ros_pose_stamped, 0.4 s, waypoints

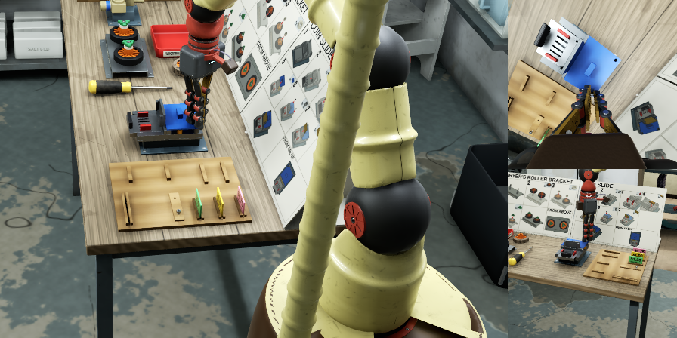R 676 -78 84, 0 0 -100, 30 -95 0, 5. Base. Camera -655 734 1113, 65 -48 -60, -53 -84 10
pose: {position: {x: 0.6764, y: -0.0780, z: 0.0838}, orientation: {x: -0.988, y: -0.152, z: 0.000, w: 0.001}}
gripper: {position: 0.0055}
base: {forward: 0.0000, left: 0.0000, turn_left: 0.000}

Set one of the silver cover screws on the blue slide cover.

pose: {position: {x: 0.6761, y: -0.0781, z: 0.0813}, orientation: {x: -0.988, y: -0.152, z: 0.000, w: 0.000}}
gripper: {position: 0.0072}
